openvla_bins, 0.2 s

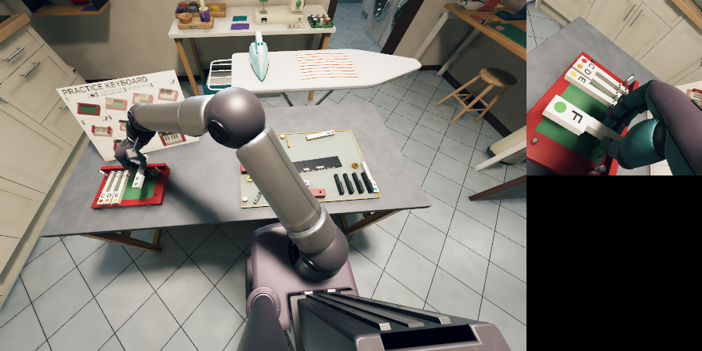R -453 -32 646, -6 54 84, -99 5 -10, 8, tips 15 36 124, 24 59 125, 6 59 125, -10 43 56, -22 42 51. Base. Head -4 60. Camera 665, 0 -50 -87

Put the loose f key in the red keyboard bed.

89 138 127 127 129 127 0 128 128 128 128 128 128 128 128 128 128 128 128 128 128 128 128 128 128 128 128
